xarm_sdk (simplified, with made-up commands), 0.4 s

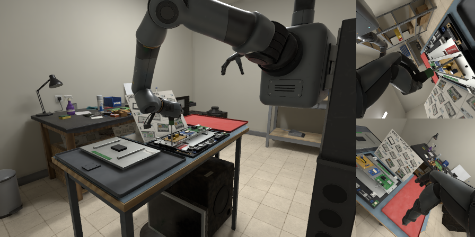R 466 -311 383, 0 0 -100, 96 28 0, 96, tips 17 -13 122, 29 106 123, 6 107 125, -18 107 121. L 509 183 190, 72 -62 -31, 67 74 8, 23, tips 17 -26 123, 25 -66 124, 6 -67 124, -14 -62 121. Base. Camera -131 809 370, 67 -71 -22, -73 -69 -1
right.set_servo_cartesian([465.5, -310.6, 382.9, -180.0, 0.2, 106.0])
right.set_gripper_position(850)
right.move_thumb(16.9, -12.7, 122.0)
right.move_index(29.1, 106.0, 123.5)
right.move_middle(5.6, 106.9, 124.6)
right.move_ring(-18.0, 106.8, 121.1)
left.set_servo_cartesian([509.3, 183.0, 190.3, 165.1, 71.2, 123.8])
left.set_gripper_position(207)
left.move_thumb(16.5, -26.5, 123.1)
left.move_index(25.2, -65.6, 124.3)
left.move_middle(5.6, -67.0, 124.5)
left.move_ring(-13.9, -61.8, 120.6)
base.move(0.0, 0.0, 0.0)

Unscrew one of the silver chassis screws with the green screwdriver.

right.set_servo_cartesian([466.3, -310.4, 382.6, -179.9, 0.2, 106.0])
right.move_thumb(16.8, -12.6, 122.0)
left.set_servo_cartesian([508.7, 183.3, 188.1, 165.1, 71.2, 129.9])
left.set_gripper_position(77)
left.move_thumb(20.5, -61.3, 108.3)
left.move_index(23.3, -45.0, 116.6)
left.move_middle(5.6, -52.3, 118.5)
left.move_ring(-13.9, -57.7, 119.1)
